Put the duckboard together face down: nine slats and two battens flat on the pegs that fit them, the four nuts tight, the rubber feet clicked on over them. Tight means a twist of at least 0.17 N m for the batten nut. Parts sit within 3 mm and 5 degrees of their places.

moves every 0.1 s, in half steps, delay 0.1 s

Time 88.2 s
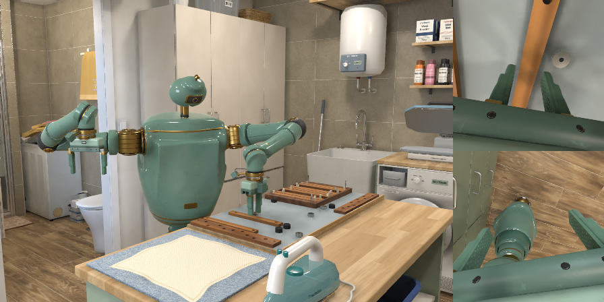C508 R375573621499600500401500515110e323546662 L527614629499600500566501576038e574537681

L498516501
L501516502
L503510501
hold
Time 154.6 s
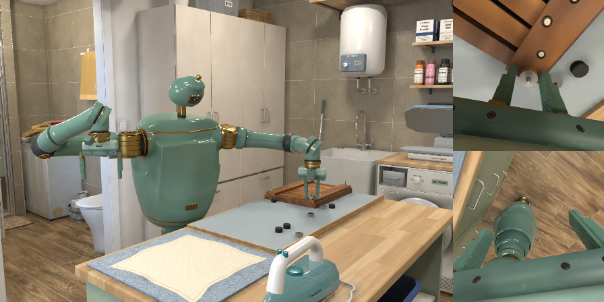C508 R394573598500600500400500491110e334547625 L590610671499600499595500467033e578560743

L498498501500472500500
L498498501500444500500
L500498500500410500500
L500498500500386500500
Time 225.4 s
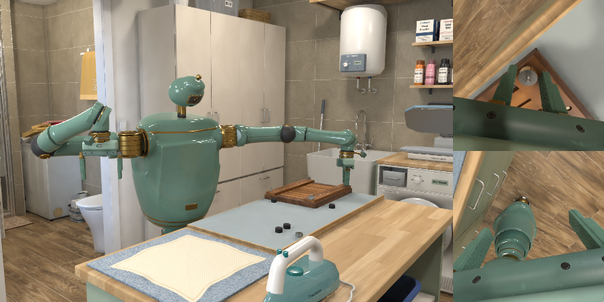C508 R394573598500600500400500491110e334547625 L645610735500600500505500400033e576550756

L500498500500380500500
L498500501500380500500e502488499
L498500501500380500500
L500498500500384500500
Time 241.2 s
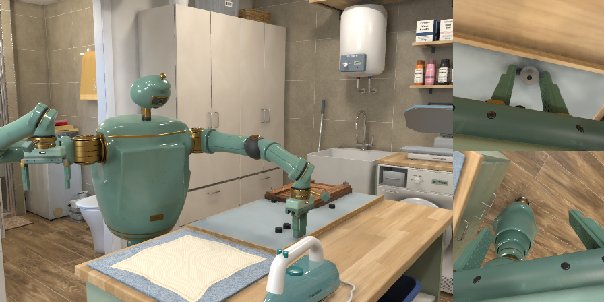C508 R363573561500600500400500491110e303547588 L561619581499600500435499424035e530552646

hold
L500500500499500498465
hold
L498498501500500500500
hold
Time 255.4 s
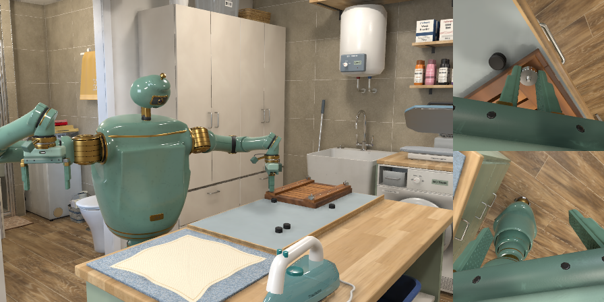C508 R363573561500600500400500491110e303547588 L552609704500600500508500600022e509565762

L500500500500622500500e498536492
L500500500498620501500e497540490
L500500500500620500500
L500500500500612500500e500534487
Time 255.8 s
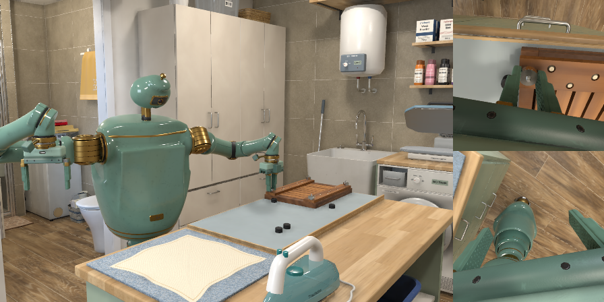C508 R363573561500600500400500491110e303547588 L552609705500600500576500565022e508572760

L500500500498598501500
L500500500500568500500
L500500500500532500500
hold
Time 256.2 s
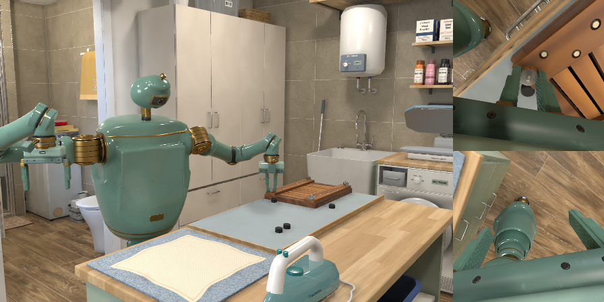C508 R363573561500600500400500491110e303547588 L552609705500600500600500491022e509578758

hold
L500500500500500500514
L500500500500500500511
hold
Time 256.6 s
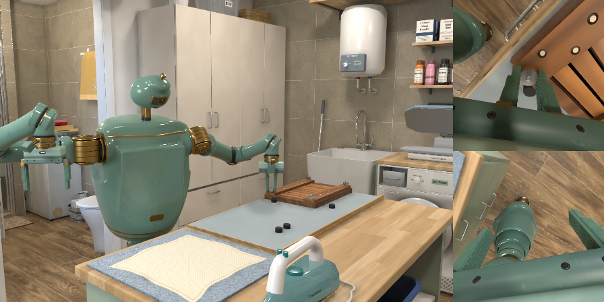C508 R363573561500600500400500490110e303547588 L552609705500600500599500487024e509578758

hold
L500498500498492501500
L500498500500450500500e499492504
L498498501500406500500
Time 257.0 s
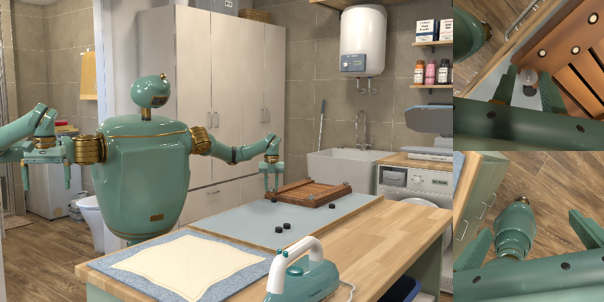C508 R363573561500600500400500491110e303547588 L552609705500600500599500489033e509578758

L498498501500384500500e500466513
L500498500500380500500
L500500500500380500500e499470511
L500500500500380500500
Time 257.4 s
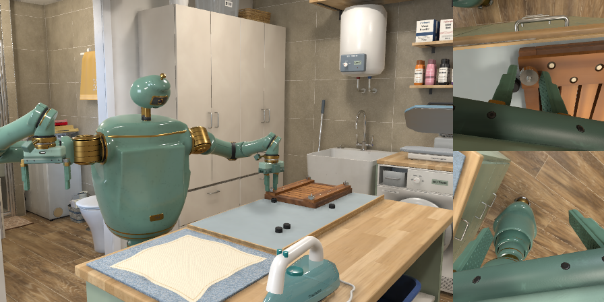C508 R363573561500600500400500491110e303547588 L552609705500600500585500552033e509571760

L500500500500380500500e502470506
L501498502502380499500
L500498500500380500500e500472506
L500500500500380500500
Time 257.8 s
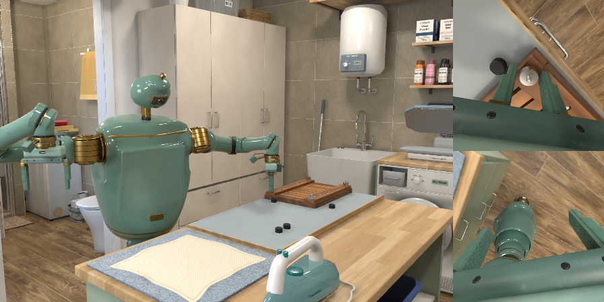C508 R363573561500600500400500491110e303547588 L552609704500600500514500599033e509564762

L500500500500380500500e499476504
L498500501500380500500
L500498500500380500500e501476502
L500498500500380500500
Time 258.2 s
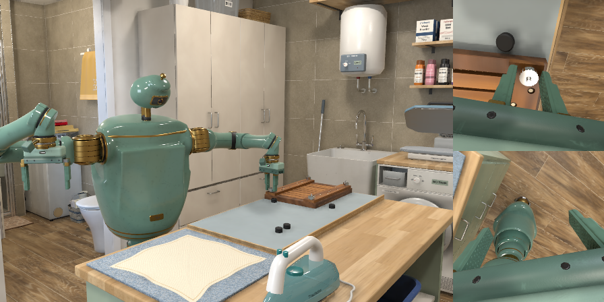C508 R363573561500600500400500491110e303547588 L552609704500600500432500573033e509558763

L500500500500380500500e501472502
L498500501501380502500e501476502
L501500502501378502500
L500500500500378500500e503476497
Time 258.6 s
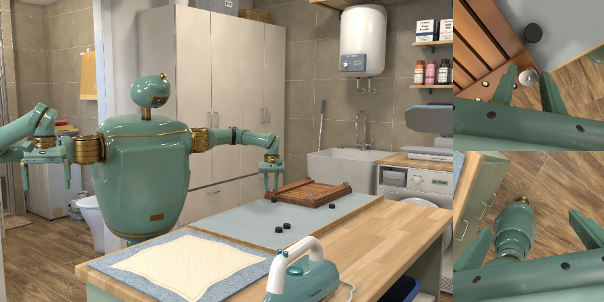C508 R363573561500600500400500491110e303547588 L552609704500600500401500483033e509552763

L500500500500380500500
L500498500500380500500e501478497
L501498502500380500500
L500498500500380500500e501480497
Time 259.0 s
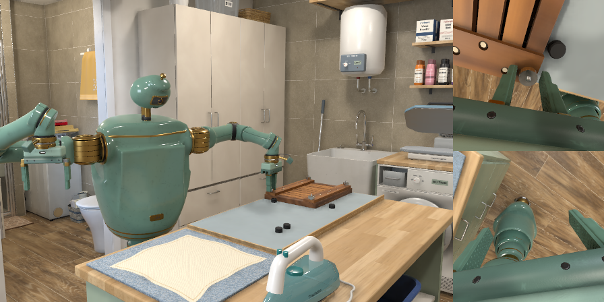C508 R363573561500600500400500491110e303547588 L552609704500600500451500413033e509547763

L498500501500380500500
L498500501500384500500e503480495
L500500500500408500500
L500498500500440500467
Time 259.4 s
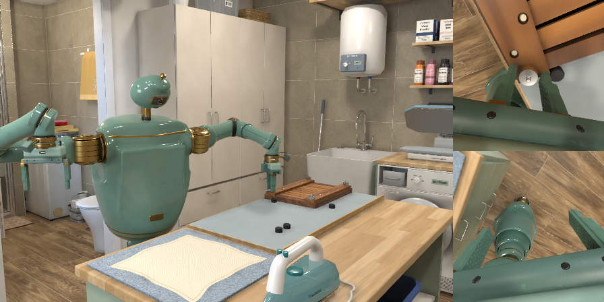C508 R363573561500600500400500491110e303547588 L552610704500600500526500403033e510542762

L500498500500470500500
hold
L500500500
L500500500500506500500
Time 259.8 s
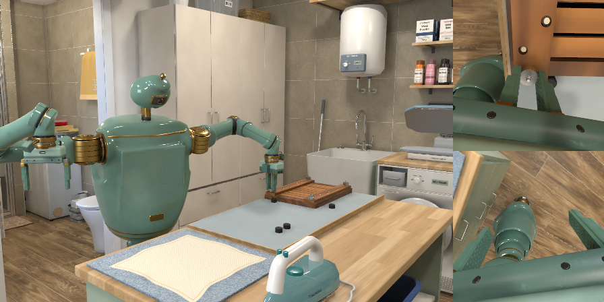C508 R363573561500600500400500490110e303547588 L552609704500600500561500421022e510540762

L500500500500532500500e497514505
L500500500498564501500
L500502500498592501500
L500502500500610500500e497524505
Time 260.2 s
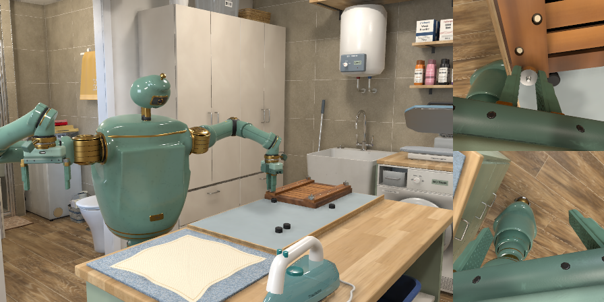C508 R363573561500600500400500490110e303547588 L552609704500600500540500409022e510542762

L500502500500618500500
L500500500498620501500e499528503
L500502500498622501500
L500502500498622501500e500528500
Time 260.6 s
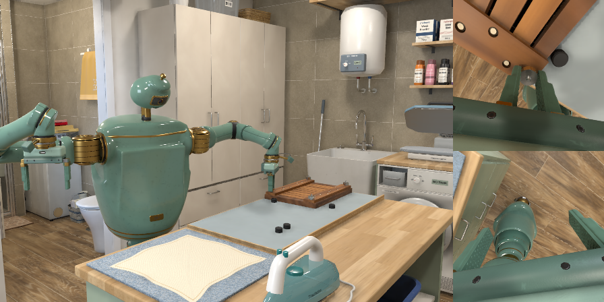C508 R363573561500600500400500491110e303547588 L552609704500600500470500405022e509546763

L500500500500620500500
L500500500500620500500e497528503
L500500500498620501500
L500500500498620501500e499530498
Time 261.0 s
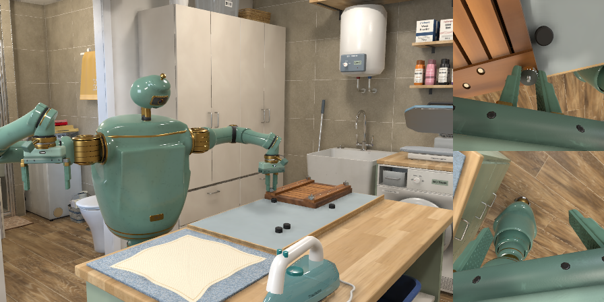C508 R363573561500600500400500491110e303547588 L552609704500600500403500474022e509552763

L500500500500620500500
L500500500500622500500e499528498
L500500500500622500500e496532501
L500500500500620500500
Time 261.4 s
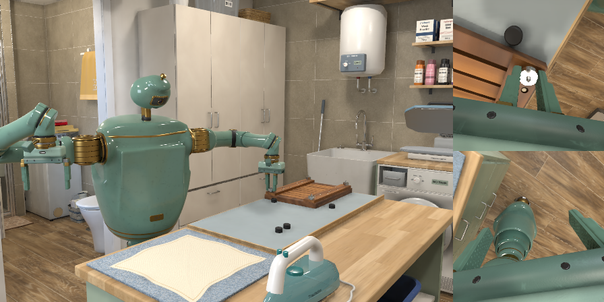C508 R363573561500600500400500490110e303547588 L552609704500600500419500559022e509557763

L500500500500620500500e497530497
L500500500500620500500
L500500500500620500500e498534494
L500500500500620500500
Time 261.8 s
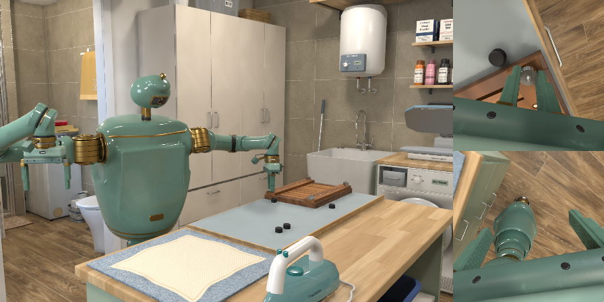C508 R363573561500600500400500491110e303547588 L552609705500600500494500600022e509563762

L500500500500620500500e499534492
L500500500500620500500
L500500500500622500500e500538487
L500500500500618500500
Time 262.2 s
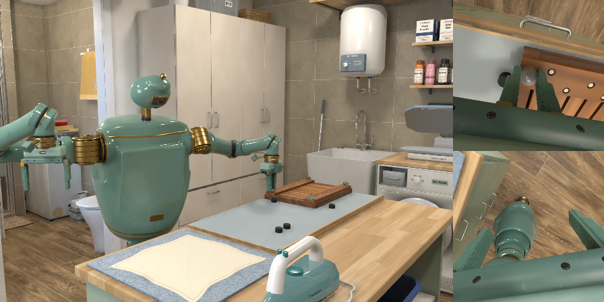C508 R363573561500600500400500490110e303547588 L552609705501600500573499568022e508570761

L500500500500604500500e500532487
L500500500500582500500
L500500500500548500500
hold
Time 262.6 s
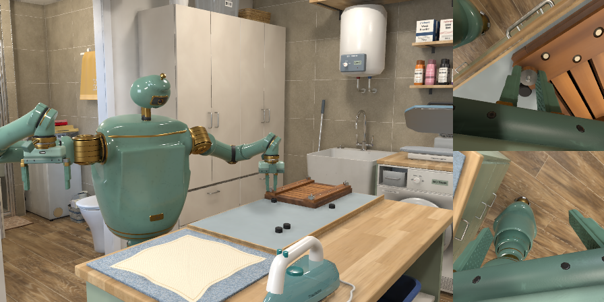C508 R363573561500600500400500491110e303547588 L552609705501600500600499499022e508577758

hold
hold
L500500500500500500515
L500500500500500500511
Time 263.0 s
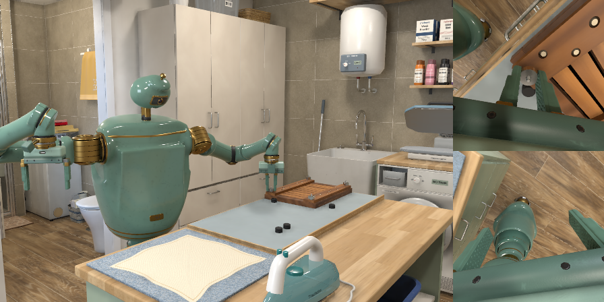C508 R363573561500600500400500491110e303547588 L552609705501600500600499491022e508577758

hold
hold
L500500500498472501500e499496503
L500498500500426500500e501480508
